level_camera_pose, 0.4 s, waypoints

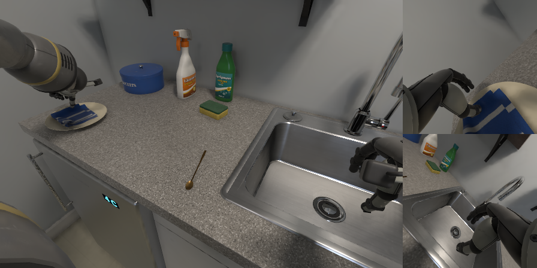R 236 227 189, 6 98 17, 35 -18 92, 51, tips 12 7 104, 20 71 105, 6 71 105, -8 34 55, -18 32 50. L -481 318 648, -32 91 25, 72 41 -56, 36, tips 13 -15 104, 20 -63 105, 5 -64 105, -8 -34 56, -18 -33 50. Camera 1289, 0 58 81, 100 0 0
R559557297506598517535482592051t500500500i500500500m500500500r500500500l500500500 L380580412468591525572541444036t500500500i500500500m500500500r500500500l500500500

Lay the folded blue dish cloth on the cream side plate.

Ri501499500m500499500 L390574409490599510570514430036t500501500m500499499l500499500
